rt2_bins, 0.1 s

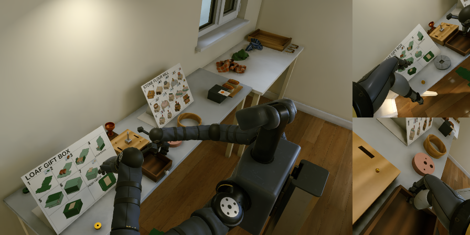R 608 -143 832, 6 18 -98, 14 -97 -17, 0, tips 15 37 124, 21 53 125, 3 52 124, -12 50 121, -28 50 109. L 455 284 1136, 0 0 -100, -99 17 0, 96, tips 15 12 123, 21 -106 124, 4 -106 125, -13 -107 122, -28 -104 102. Base. Camera -63 745 1954, 42 -67 -61, -81 -58 7

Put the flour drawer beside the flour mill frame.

0 130 127 128 129 128 134 255 128 128 128 128 128 128 128 128 128 128 128 128 128 128 128 128 128 128 128 128 128 0 128 128 128 128 128 128 128 128 128 128 128 128 128 128 128 128 128 128
